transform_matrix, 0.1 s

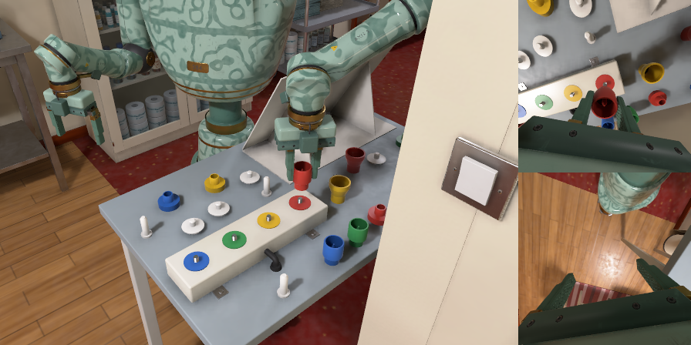R 332 -250 84, 0 0 -100, 0 100 0, 110. L 354 333 129, 0 0 -100, -47 88 0, 38. Base. Camera 1072 511 675, -75 -28 -60, -35 94 -1
right matrix: -1.000 0.000 -0.001 0.332 0.000 1.000 0.000 -0.250 0.001 0.000 -1.000 0.084; gripper: 0.110
left matrix: -0.881 -0.473 0.004 0.354 -0.473 0.881 -0.002 0.333 -0.002 -0.004 -1.000 0.129; gripper: 0.038
base: 0.000 0.000 0.000

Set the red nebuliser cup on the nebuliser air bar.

right matrix: -1.000 0.000 0.000 0.332 0.000 1.000 0.000 -0.249 0.000 0.000 -1.000 0.084
left matrix: -0.882 -0.472 0.006 0.353 -0.472 0.882 -0.003 0.333 -0.004 -0.006 -1.000 0.124; gripper: 0.029
